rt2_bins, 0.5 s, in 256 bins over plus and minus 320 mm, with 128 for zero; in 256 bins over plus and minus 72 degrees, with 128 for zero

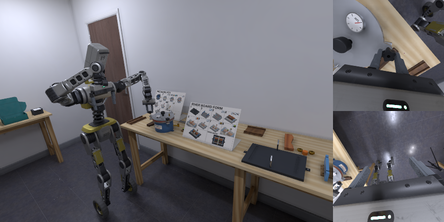R 499 -199 437, 0 0 -100, 0 -100 0, 110. L 264 359 175, 0 0 -100, -89 -46 0, 34. Base. Camera 1390 -690 699, -62 71 -33, 77 64 -9

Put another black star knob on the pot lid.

0 128 128 128 128 128 128 0 128 128 123 128 128 128 199 128 128 128
